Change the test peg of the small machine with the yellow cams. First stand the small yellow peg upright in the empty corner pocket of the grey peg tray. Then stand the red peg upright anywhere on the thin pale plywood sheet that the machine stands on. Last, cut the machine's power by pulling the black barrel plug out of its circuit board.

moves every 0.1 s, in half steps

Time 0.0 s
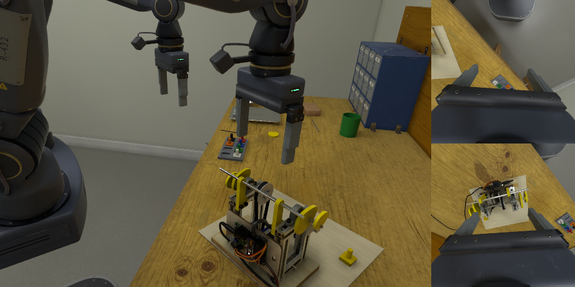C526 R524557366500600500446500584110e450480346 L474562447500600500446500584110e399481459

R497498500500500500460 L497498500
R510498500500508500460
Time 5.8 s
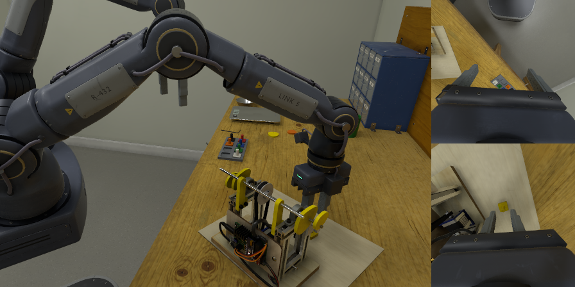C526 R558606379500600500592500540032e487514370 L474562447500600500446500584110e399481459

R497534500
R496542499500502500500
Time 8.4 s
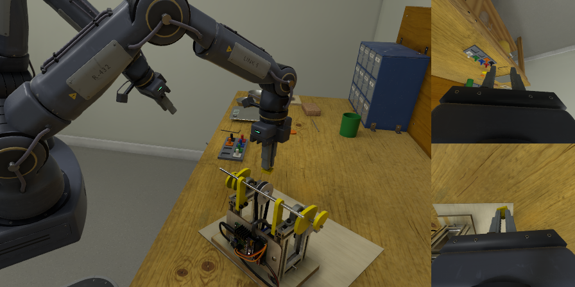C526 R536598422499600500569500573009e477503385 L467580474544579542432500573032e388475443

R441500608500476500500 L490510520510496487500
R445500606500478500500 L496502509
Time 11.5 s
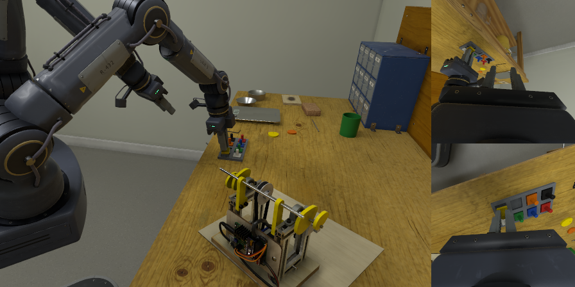C526 R511612471517598511538483591009e464508413 L466581476547577544431500572032e389477434

R495512496
R494508495499500502500
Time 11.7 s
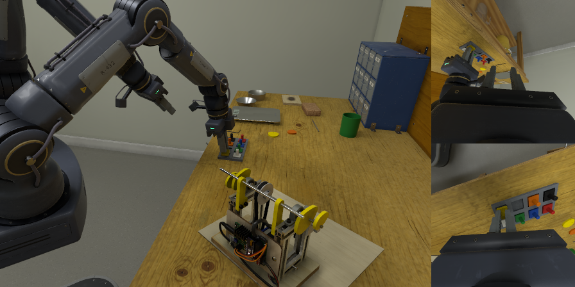C526 R511613471517598511538483591009e464508413 L466581476547577544431500572032e389477434

R495506496494500511500
R498506499487500520500
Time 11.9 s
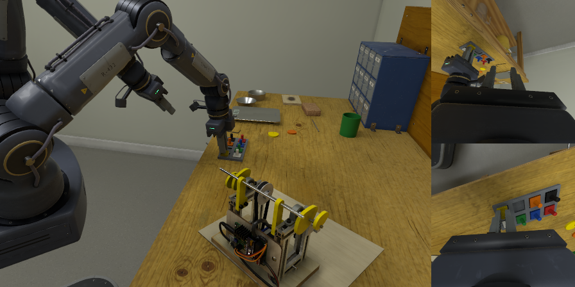C526 R511614470512599508539488591009e465509413 L466581476547577544431500572032e389477434

R503506500483500525500
R502506501486500522500
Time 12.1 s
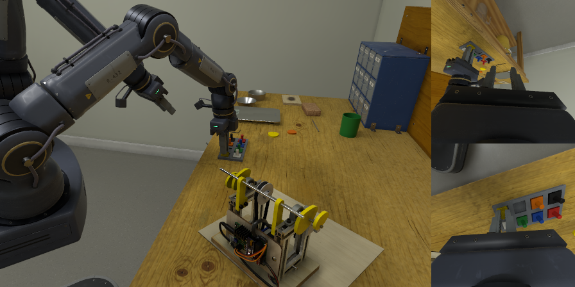C526 R511615471504600502540497592009e468514415 L466581476547577544431500572032e389477434

R499502502492500514500
hold
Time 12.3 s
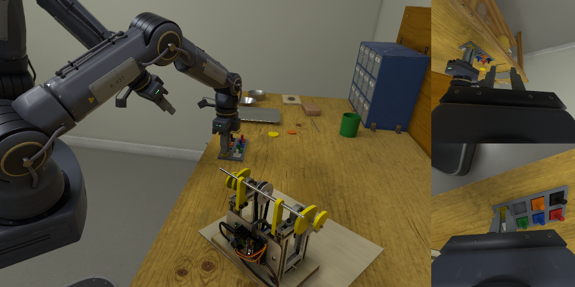C526 R511615471499600500540500592009e470518416 L466581476547577544431500572032e389477434

hold
hold
R498498499501500498523
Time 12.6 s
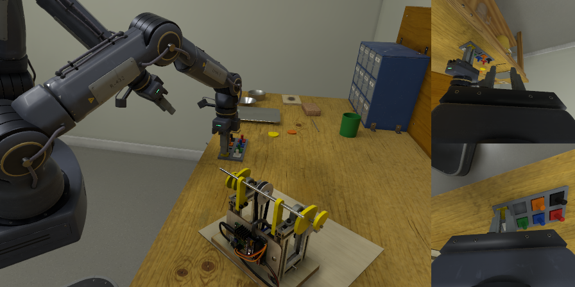C526 R511615471499600500540500592009e470518416 L466581476547577544431500572032e389477434

hold
hold
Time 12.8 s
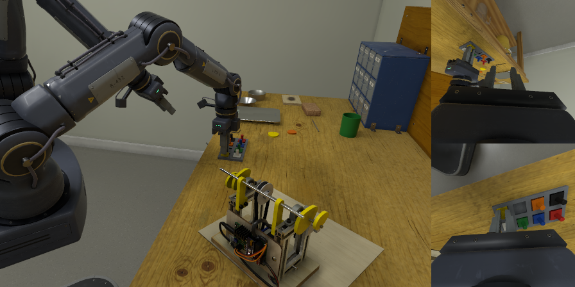C526 R511615471500600500540500592009e470518415 L466581476547577544431500572032e389477434

hold
hold
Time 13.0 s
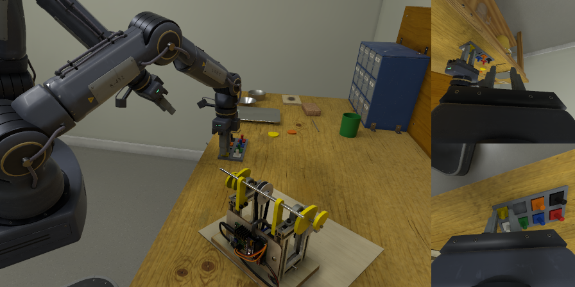C526 R511615471500600500540500592030e470518415 L466581476547577544431500572032e389477434

hold
hold
hold
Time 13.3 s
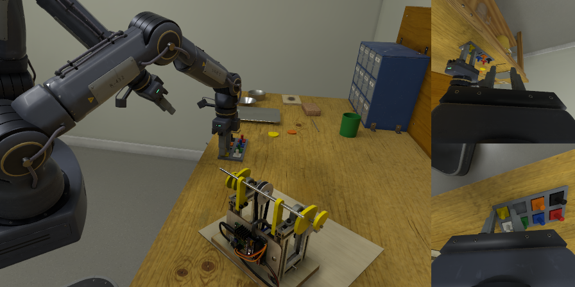C526 R511615471500600500540500592032e470518415 L466581476547577544431500572032e389477434

R500476500
R498450496
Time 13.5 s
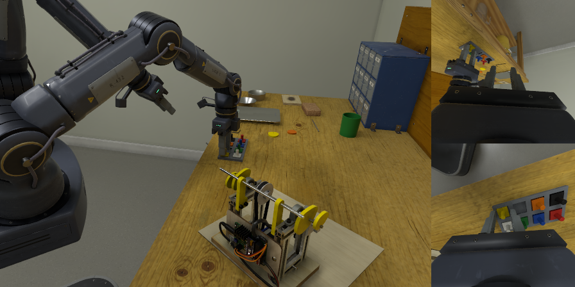C526 R511614471500600500540500592032e470517415 L466581476547577544431500572032e389477434

R493430477501502498500
R487430450502504497500
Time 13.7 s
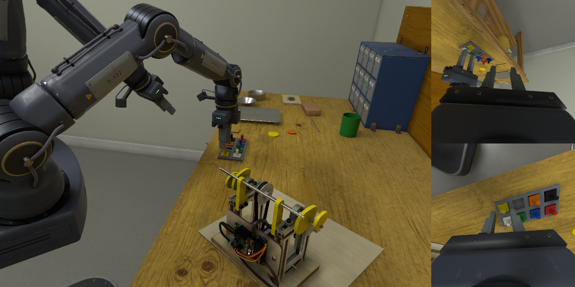C526 R511607469500600501540499592032e468512413 L466581476547577544431500572032e389477434

R484446422506506495500e487418428
R477466405510510493500e485418414
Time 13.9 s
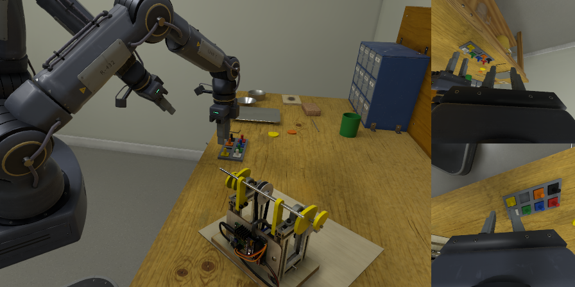C526 R509601462502600503542496591032e466503406 L466581476547577544431500572032e389477434

R473482394512512491500
R471486395512514491500 L503500500
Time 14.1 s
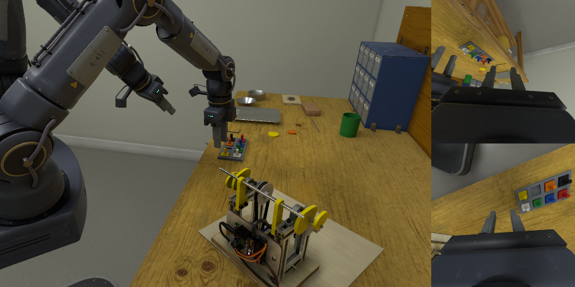C526 R507599451506600507546491588032e464495396 L466581476547577544431500572032e389477434

R472490401510512493500 L524504511501500498500
R476492399512512491500 L553512523
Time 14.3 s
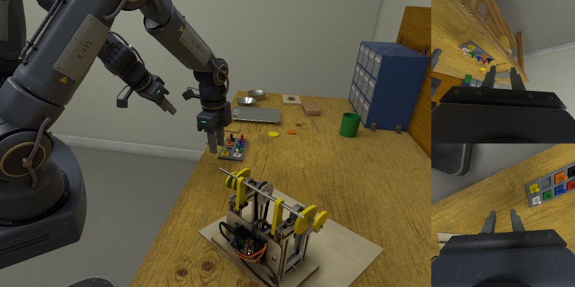C526 R504598441509599511549486586032e461489388 L468581477547576545431500572032e391478434

R476492399512512491500 L583518533502500497500
R473490397512512491500 L601522539504500495500
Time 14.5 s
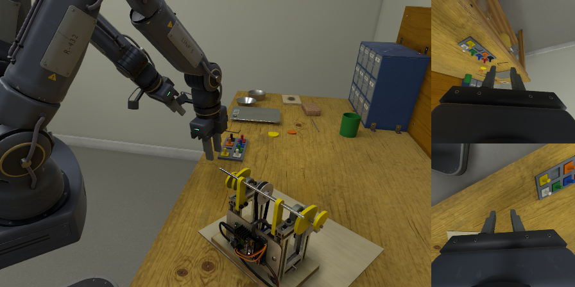C526 R502597430513598515552480583032e458484379 L476583480547576545431500572032e399481435

R468486396510512493500 L609522538504500495500
R467484395510512493500 L611524536504500495500
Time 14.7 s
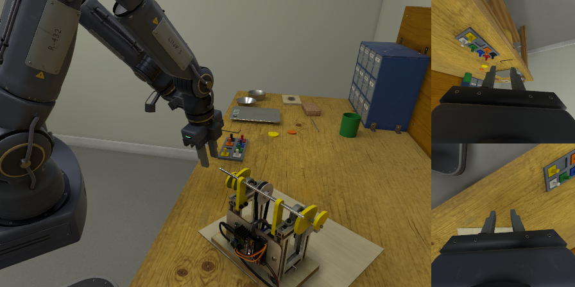C526 R499596420517597519555475580032e453480371 L487586484548574546431500572032e407486438

R468486393512514491500 L611528539505500494500
R470488397512514491500 L603532540505500494500
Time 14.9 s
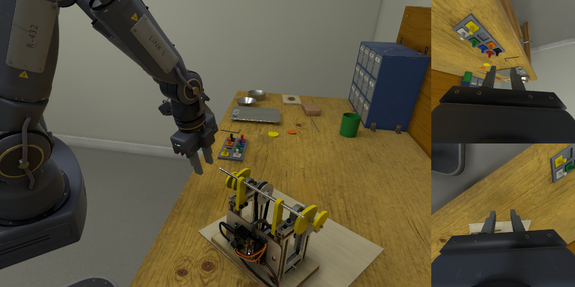C526 R496594408521595522558470576032e448477361 L499589488549573548430500572032e416493442

R469486399512512491500 L603534540504500495500
R469484399512512491500 L602534537
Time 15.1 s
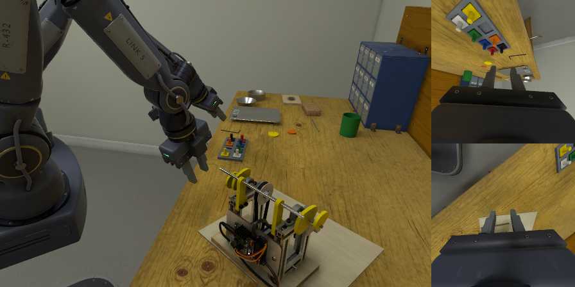C526 R493593398525593525560465571032e442476352 L510593492550572549430500572032e423500446

R469484401512512491500 L596536532
R469486401509512492500 L584540528e551582551
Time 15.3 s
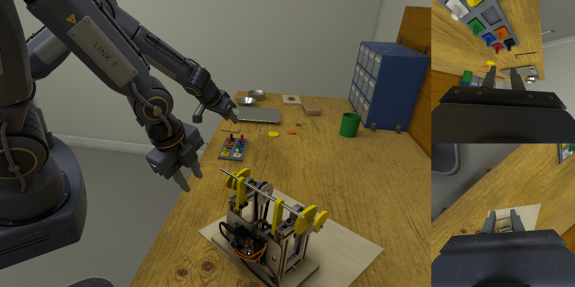C526 R490592387529591529562459567032e434475344 L520597496550572549430500571032e429508452

R474486402509512492500 L556540519e537568533
R479488409510512493500 L529536512e523548513
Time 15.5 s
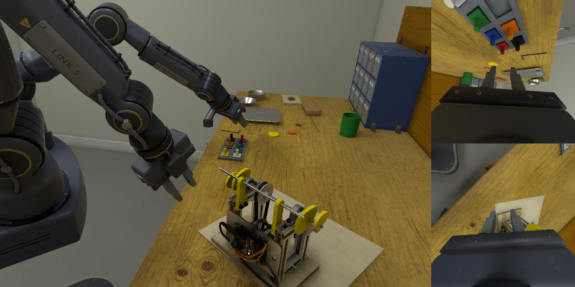C526 R487590377533589530564455563032e426475339 L527601498550572549430500571032e434516456

R482492424509508494500 L512526504e513530502
R485494446505506494500 L503512502e506514502
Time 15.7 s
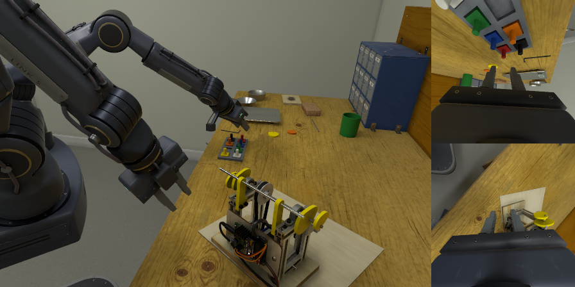C526 R486589369536587533565451558032e420475336 L529604499550571549430500572032e435519456

R490498470 L500504503501500498500e502506501
hold
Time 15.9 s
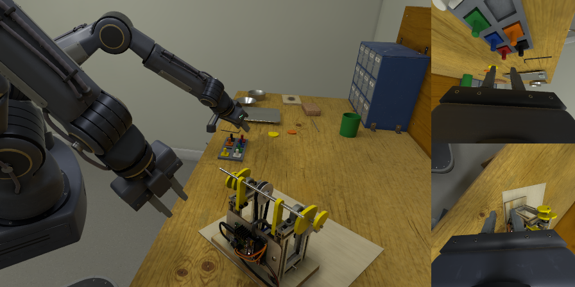C526 R485589365538586533565450557032e417475334 L529605499550571549430500572032e435520456

hold
hold
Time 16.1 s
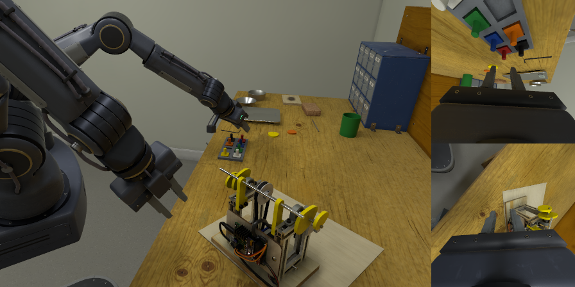C526 R485589365538587533565450557032e417475334 L529605499550571549430500572032e436520456

hold
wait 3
L496498502
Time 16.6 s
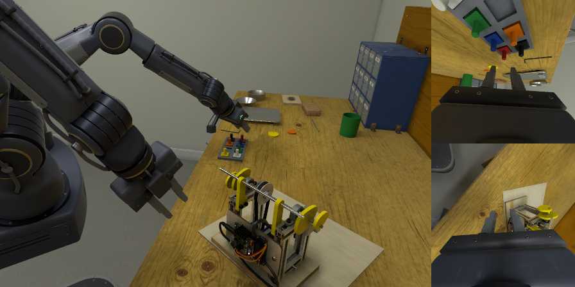C526 R485589365538587532565450557032e417475334 L529605499551571549430500572032e436520456

hold
hold
hold
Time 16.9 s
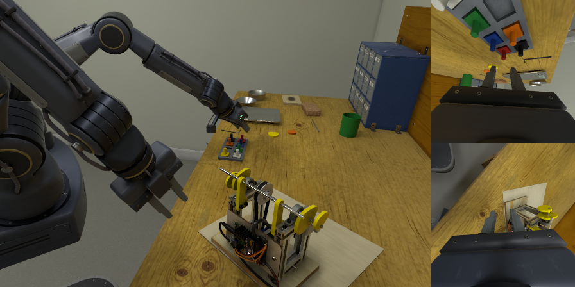C526 R485589365538587532565450557032e417475334 L529605499550571549430500572032e435520456

L496514502
L494532501
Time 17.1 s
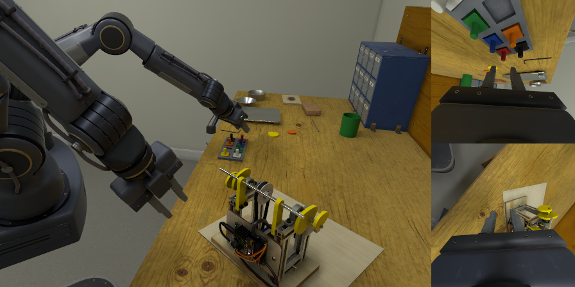C526 R485589365538587532565450557032e417475334 L528607499550571549430500572032e436520456

L494542501
L497534498
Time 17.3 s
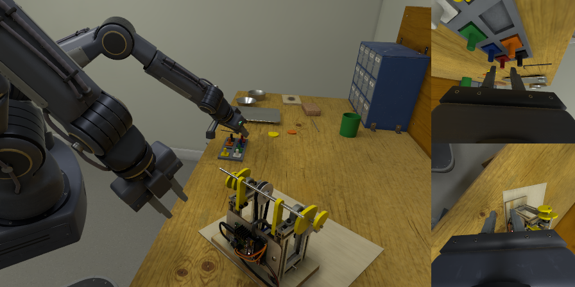C526 R485589365538587532565450557032e417475334 L528612499550571549430500572032e437523455

L497520498
hold
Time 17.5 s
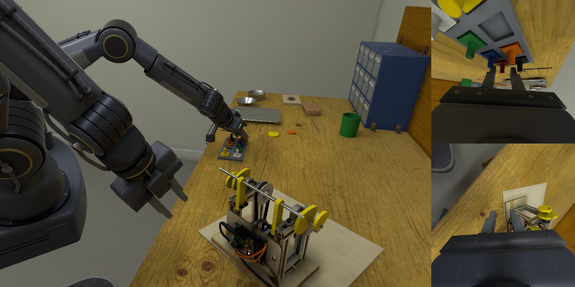C526 R485589365538587532565450557032e417475334 L528613499550571549430500572032e438525455

L497498500
L497500500500500500468
hold
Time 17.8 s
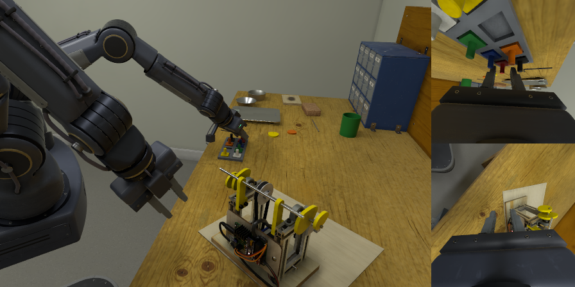C526 R485589365538587532565450557032e417475334 L528613499550571549430500572032e438525454

L497498500
hold
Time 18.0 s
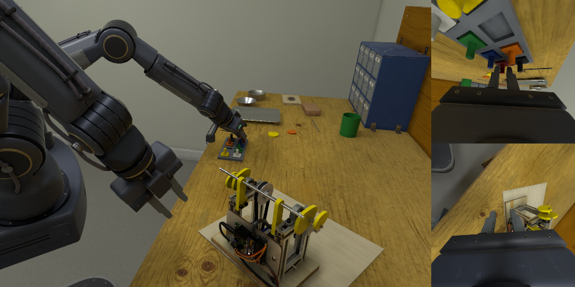C526 R485589365538587532565450557032e417475334 L528613499550571549430500572010e438525454

hold
hold
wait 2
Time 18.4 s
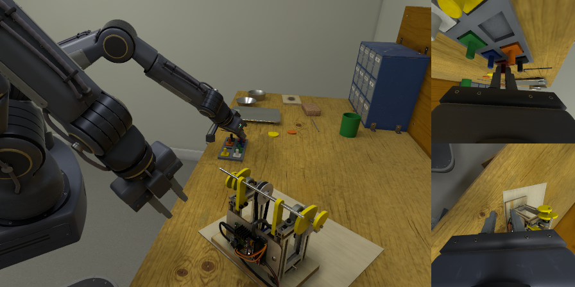C526 R485589365538587532565450557032e417475334 L528613499550571549430500572009e438525454

R502502497506500495490 L497484500
R510506490511500488500 L498470503
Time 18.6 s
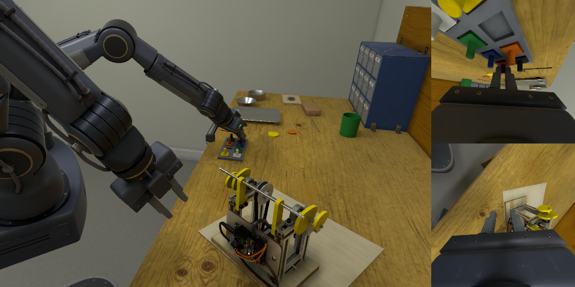C526 R485589365539586534565448556032e417476334 L528613499550571550430500572009e437524455

R514506485512500487500e522508484 L498462503
R515504484511500486500e522510484 L498462499
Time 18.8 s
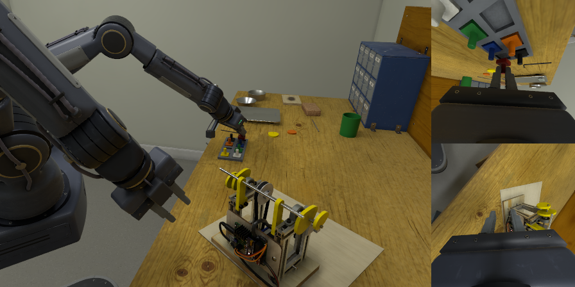C526 R487590363543582538562443554031e419477332 L528609499551571549430500572009e436522455

R516506485511500486500e521514476 L500460490
R516506485511500486500e511524456 L502458481498502499500
